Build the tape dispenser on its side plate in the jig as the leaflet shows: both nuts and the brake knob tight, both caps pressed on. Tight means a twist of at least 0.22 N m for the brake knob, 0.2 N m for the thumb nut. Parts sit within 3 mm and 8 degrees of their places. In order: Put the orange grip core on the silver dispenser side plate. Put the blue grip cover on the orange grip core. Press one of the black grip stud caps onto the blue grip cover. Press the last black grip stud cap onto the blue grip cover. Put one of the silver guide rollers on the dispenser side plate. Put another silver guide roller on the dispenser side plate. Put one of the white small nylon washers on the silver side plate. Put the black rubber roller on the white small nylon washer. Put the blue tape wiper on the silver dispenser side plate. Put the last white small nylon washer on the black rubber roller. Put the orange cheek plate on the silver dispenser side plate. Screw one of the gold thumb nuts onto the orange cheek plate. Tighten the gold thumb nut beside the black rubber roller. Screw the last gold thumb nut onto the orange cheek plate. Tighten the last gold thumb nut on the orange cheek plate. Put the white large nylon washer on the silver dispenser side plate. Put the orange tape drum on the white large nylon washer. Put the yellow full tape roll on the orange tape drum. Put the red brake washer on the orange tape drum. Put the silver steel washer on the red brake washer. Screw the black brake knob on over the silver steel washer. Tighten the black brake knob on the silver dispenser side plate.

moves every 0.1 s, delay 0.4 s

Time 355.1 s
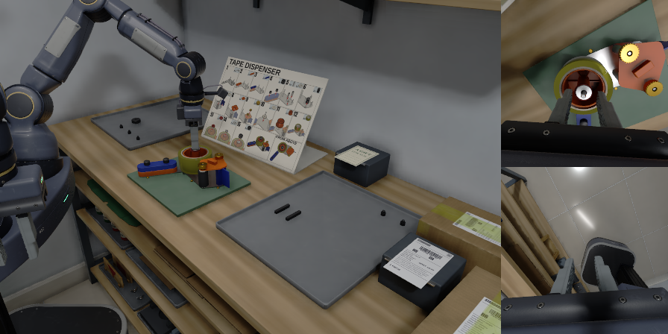C528 R416596361500600500406500466030e357510404 L458626522500600500514500401035e393530544

hold
hold
L495500505500498500500
L490500511500495500505
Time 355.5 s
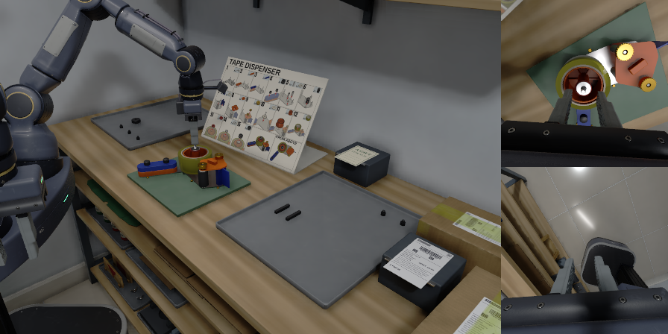C528 R416596361500600500406500466030e357510404 L458624522500600500514500401035e392529544

L483500521500491499500
L477501530500488499504
L471502540500484500500e474492512
L469503543500482500505
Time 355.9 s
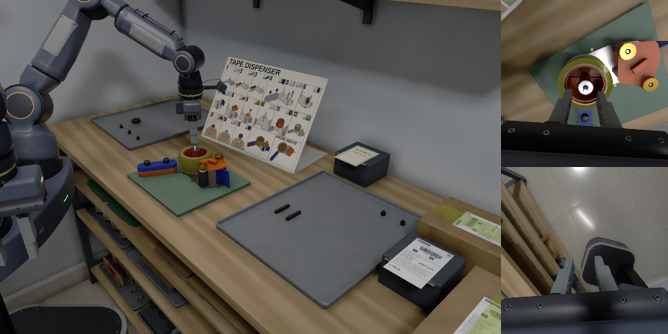C528 R417596361500600500406500466030e357510404 L456624524499600500517500402035e391529545

L466504546500481500500
L465503545500481500500
L465502545500481500500
L466501544500481500503
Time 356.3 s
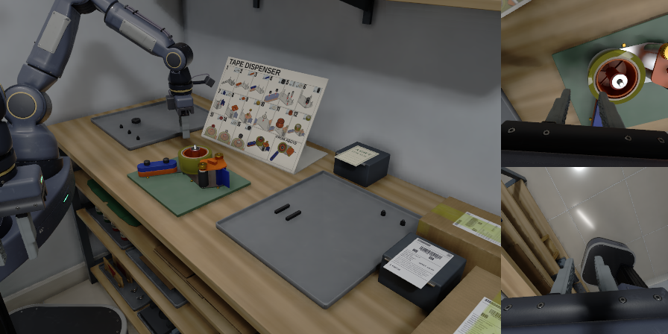C528 R416596361500600500406500466030e357510404 L444625541500600500541500409041e380525549

L466501544500481501500
L465501545500481501500
L465501545500481500500
L466500545501481500503
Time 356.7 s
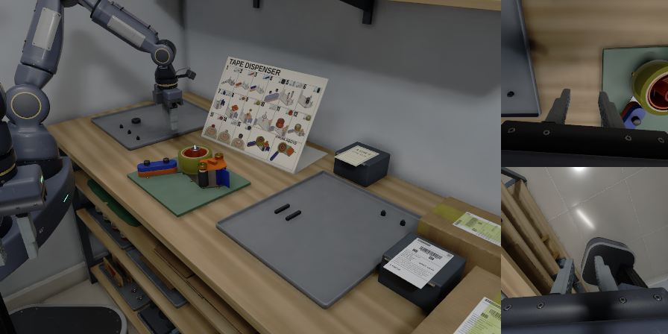C528 R416596361500600500406500466030e357510404 L430626560500600500565499424044e369521550

L466501544501481500500
L466502543500481500500
L466503544500481500500
L466502544500481500504
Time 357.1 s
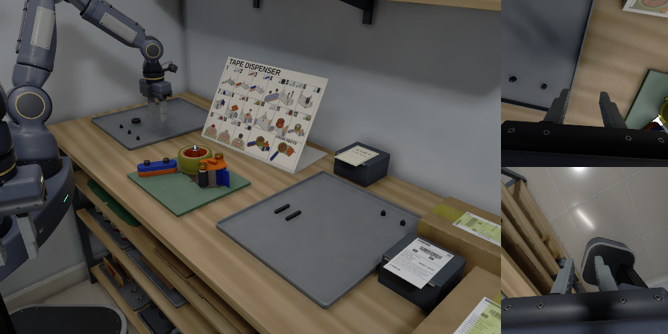C528 R416596361500600500406500466030e357510404 L416627579500600500583500444047e363520551

L467502545501481500500
L469502543501482500500
L471505537500484500500
L474508531500486500500
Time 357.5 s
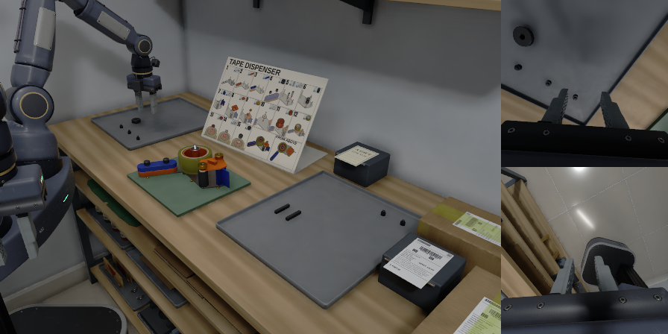C528 R416596361500600500406500466030e357510404 L403628598500600499595499469051e361521553

L480514525500489500500
L485517521501491500500e503513517
L490518515501494500500e502512515
L494516509500496500500
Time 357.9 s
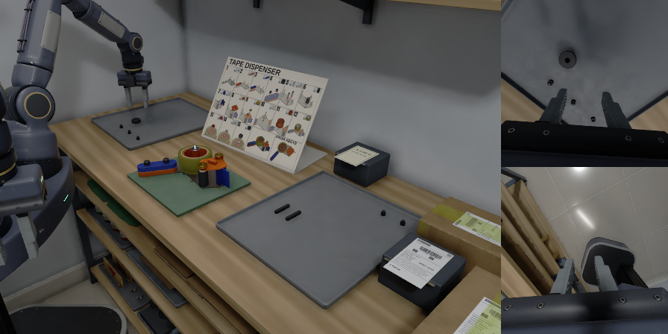C528 R416596361500600500406500466030e357510404 L392631613500600499600500491051e362524558

L496513505500497500500
L497510502
L498507500
L499506499
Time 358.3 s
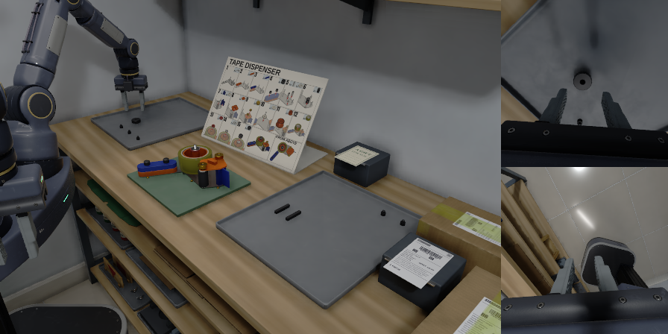C528 R416596361500600500406500466030e357510404 L388638618500600499600500499051e363529564

L498503500
L498502499
hold
hold
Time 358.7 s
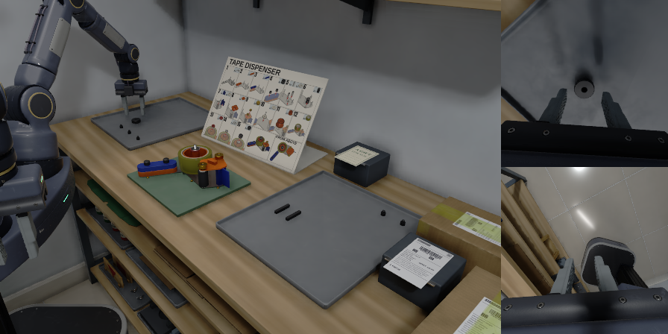C528 R416596361500600500406500466030e357510404 L388642619500600500600500500051e364531566

hold
hold
L500500500
L500501500
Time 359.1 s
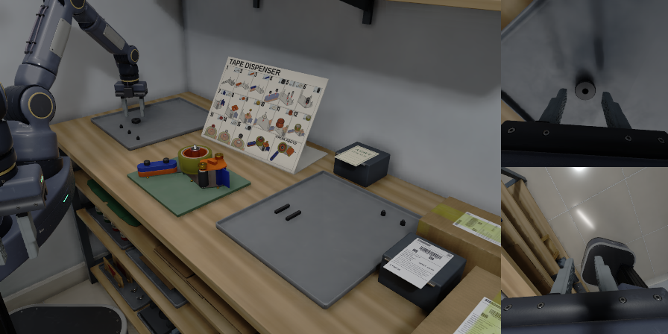C528 R416596361500600500406500466030e357510404 L388642619500600500600500500051e364531566

L500503501
L499504501
L499506500
L500507500500500500503
L500507500
L500505500500500500496
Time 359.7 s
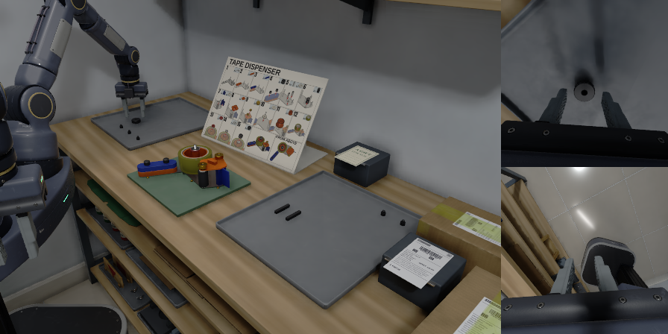C528 R416596361500600500406500466030e357510404 L388644620500600500600500500051e365532567

L499505499
L499504499501500500493
L499503499
L500502499
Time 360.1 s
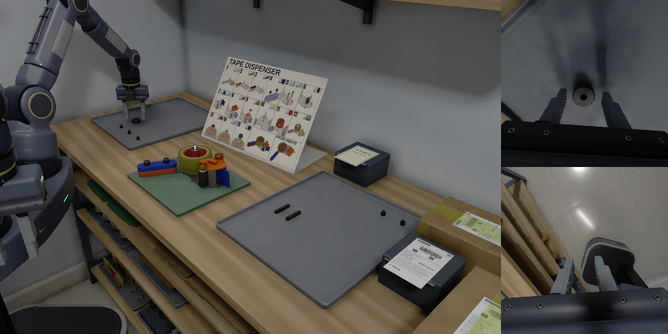C528 R416596361500600500406500466030e357510404 L388647620500600499600500500051e366534569

L499502499
hold
L499500500
L500500500500500500482
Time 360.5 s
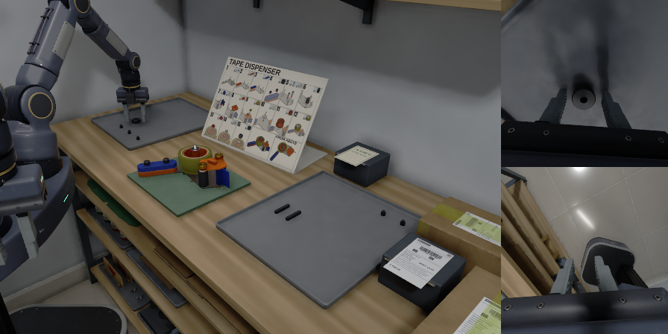C528 R416596361500600500406500466030e357510404 L388649620500600500600500500051e366535569

hold
L499499499
hold
hold
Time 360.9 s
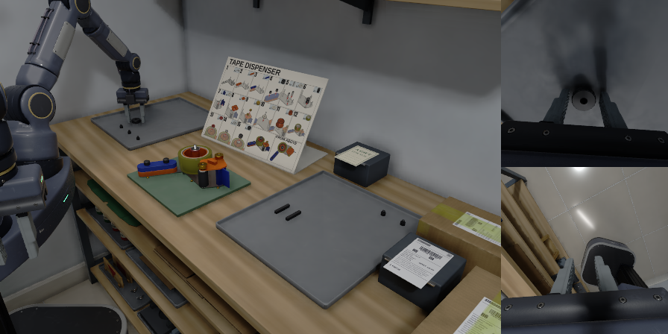C528 R416596361500600500406500466030e357510404 L388649620500600500600500500032e366535569

hold
L499498500
L499496500
L498492500
L498488499
L501484496500499500500
L505480492500497500500
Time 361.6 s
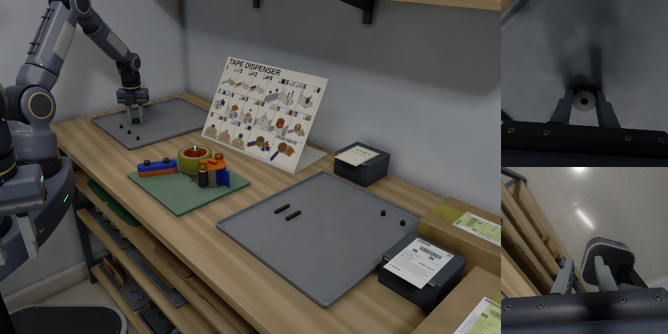C528 R416596361500600500406500466030e357510404 L388649620500600500600500500032e366535569

L508474487500495500500
L510468483500494500500
L513465479499493500500
L516465477499492500500
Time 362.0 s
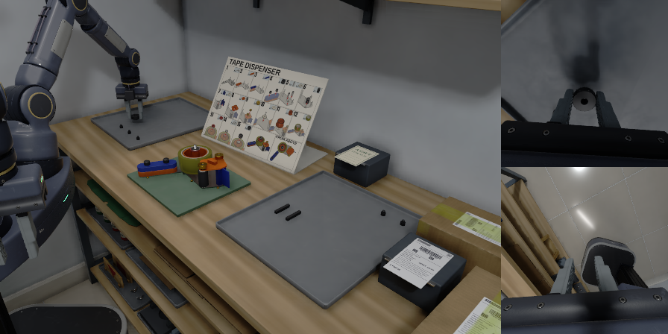C528 R416596361500600500406500466030e357510404 L389642618500600500600500503032e365531566

L519471473500491500500
L522478469500490500500
L527485463500490499500
L530492459500490499500
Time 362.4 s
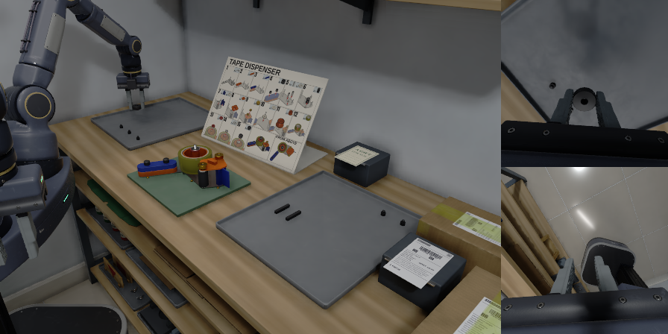C528 R416596361500600500406500466030e357510404 L394629611500600500599500512032e362524557

L532495455500490500500
L533495453499489500500
L532495453499489500500
L531497453500489500500
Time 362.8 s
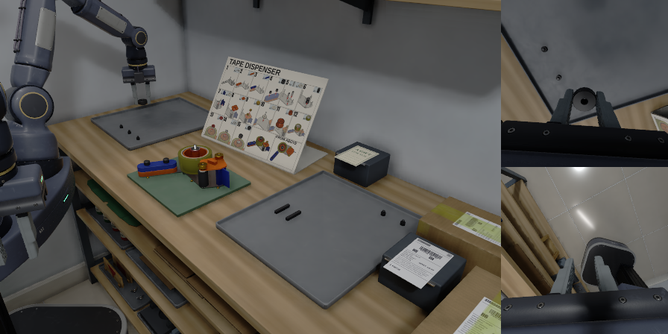C528 R416596361500600500406500466030e357510404 L405623596500600500596500526032e360519550

L533499453500489500500
L535500454500489499500
L534499455500488499500
L531497455500489500500e517503499
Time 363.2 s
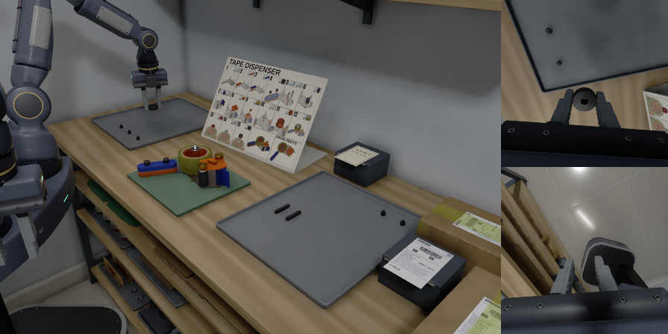C528 R416596361500600500406500466030e357510404 L420621574500600500590500543032e362518547

L531496453499489500500
L533497452499489499500
L533498453500489499500
L532499454500489500500
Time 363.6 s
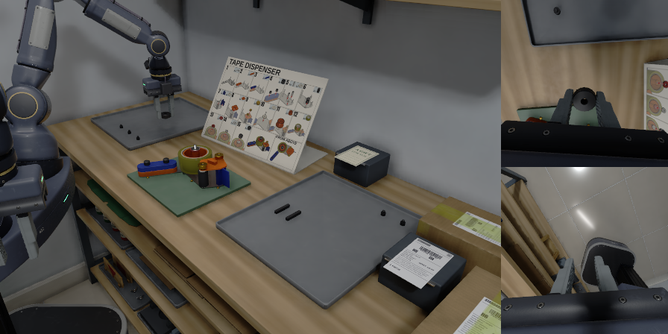C528 R416596361500600500406500466030e357510404 L433621557500600501584500555032e369519546

L531500456500489500500
L529501460500490500500
L523501468500492499500
L517501476499494499500
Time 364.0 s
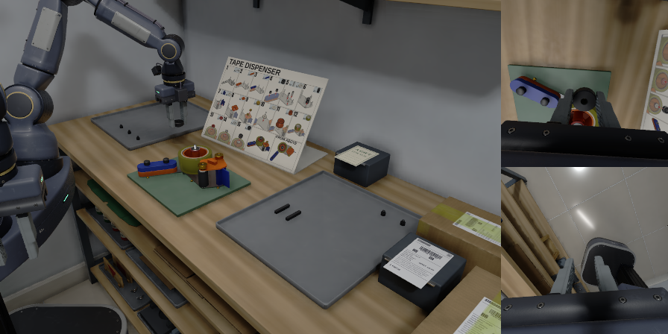C528 R416596361500600500406500466030e357509404 L447620537500600500574500568032e380521542

L509502487
L504503494
L500504499
L499504501
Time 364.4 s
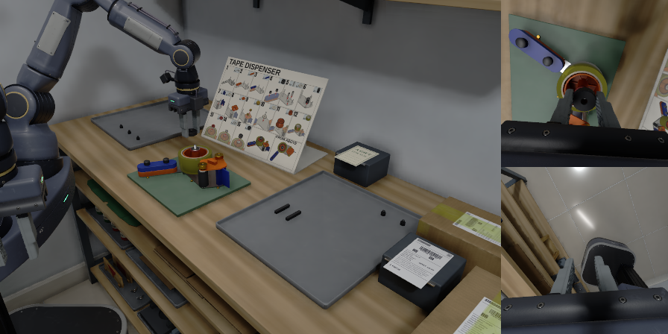C528 R417596361500600500406500466030e357509404 L457621523500600500565500576032e389524536

L498504501
L499503501
hold
L499501501
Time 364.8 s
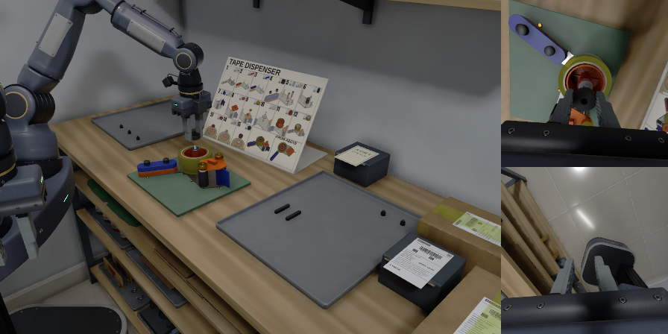C528 R416596361500600500406500466030e357509404 L458623522500600500565500576032e391525536

L499500500
hold
hold
L499500500
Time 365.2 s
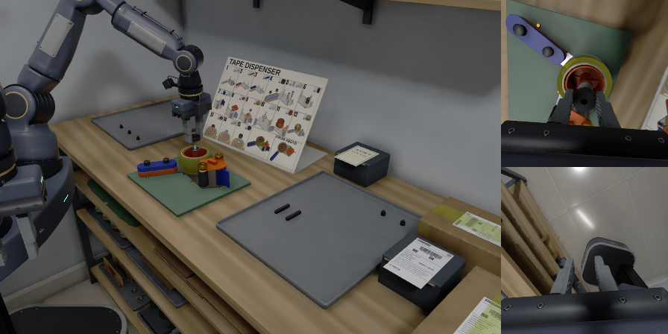C528 R416596361500600500406500466030e357509404 L458624522500600500565500576032e391525536

L499501500
hold
L498501500500499500500
L498502500
L498503501
L499503501
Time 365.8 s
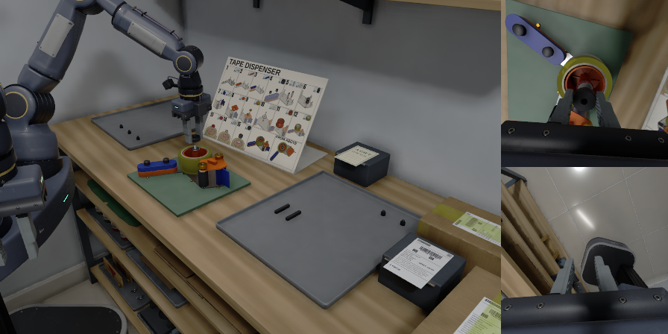C528 R416596361500600500406500466030e357509404 L458624522500600500565500576032e392525536

L499503501
L499502500
L498502500
L499502500
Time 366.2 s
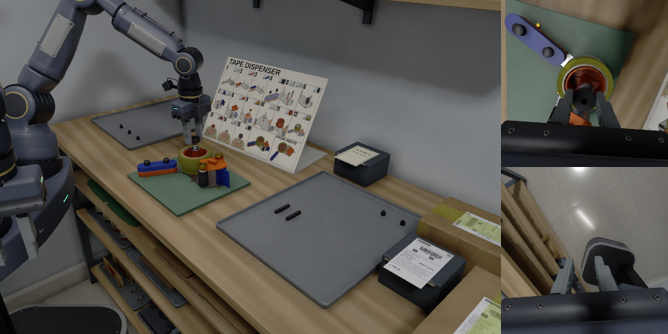C528 R416596361500600500406500466030e357509404 L457625522500600500564500577032e392526536

L499502500
L500502500
L499502500
L499502500
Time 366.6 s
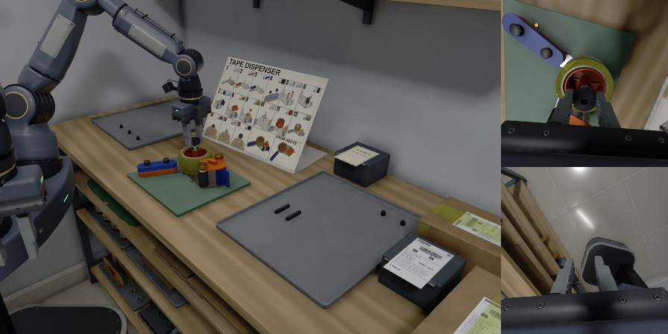C528 R416596361500600500406500466030e357509404 L457627522500600500564500577032e393526536

L499501500
L499501500
hold
hold
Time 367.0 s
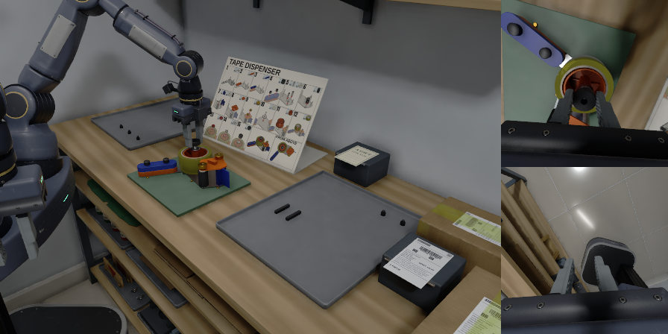C528 R417596361500600500406500466030e357509404 L458628522500600500564500577032e393526536

hold
hold
hold
L498500500
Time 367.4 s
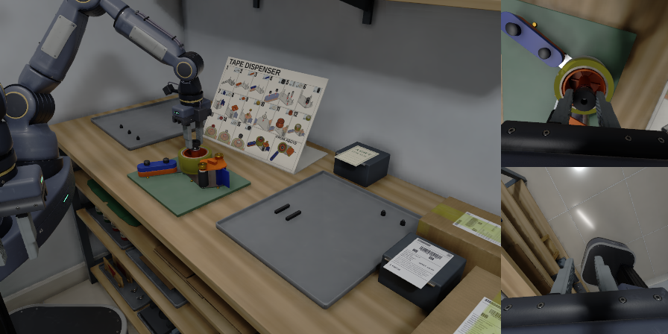C528 R417596361500600500406500466030e357509404 L458628522500600500564500577032e393526536

hold
L499501500
hold
L499501500
hold
L499502500
hold
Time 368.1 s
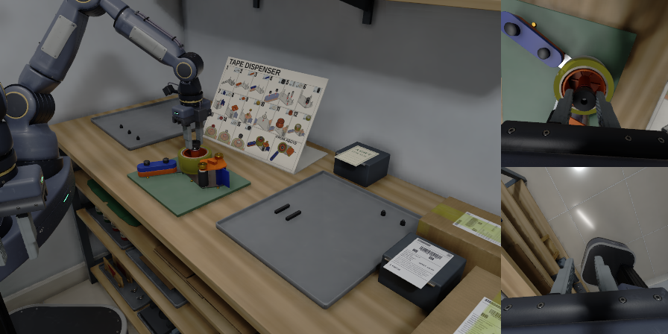C528 R416596361500600500406500466030e357509404 L458629522500600500564500577032e393526536

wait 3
L499502500500509500500
L499501499500519500500
L499501499500530500500
L500501499500538500500e501506511
L499501499500542500500
L499501499500543500500
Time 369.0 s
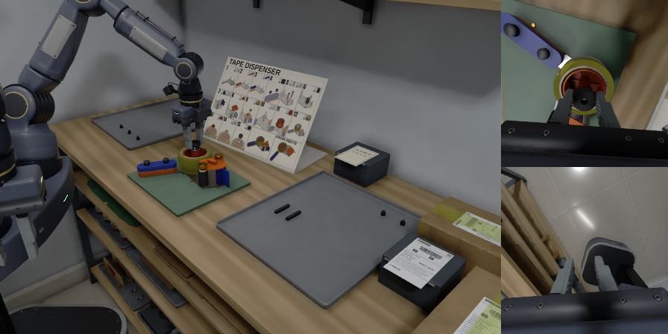C528 R416596361500600500406500466030e357509404 L458629522500600500570500571032e394527536

L499501499500544500500
L499501499500544500500
L499501499500544500500
L498501499500544500500
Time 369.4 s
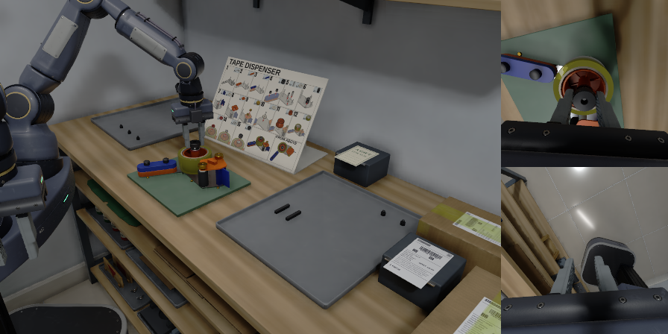C528 R417596361500600500406500466030e357510404 L458629523500600500598500519032e394529540

L498501499500543500500e501507511
L498501499500543500500e501507512
L498501499500543500500
L498501499500543500500
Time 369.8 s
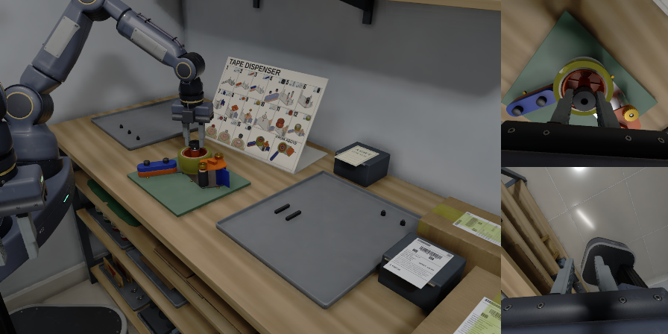C528 R417596361500600500406500466030e357510404 L458629523500600500594500465032e394530544

L498501499500544500500
L498501499500543500500
L498501499500543500500
L498501499500543500500e502509511
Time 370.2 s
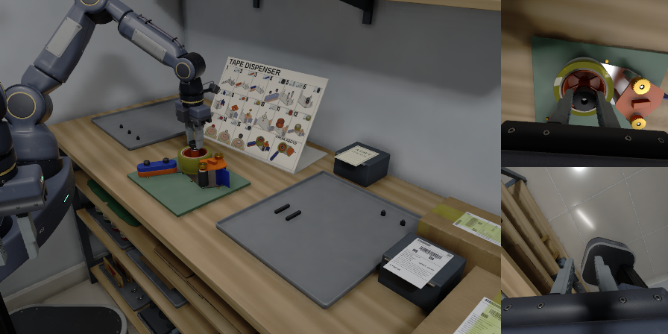C528 R417596361500600500406500466030e357510404 L458629522500600500550500413032e394533548

L498501499500544500500
L498501499500544500500
L498502500500544501500
L498501500500544501500
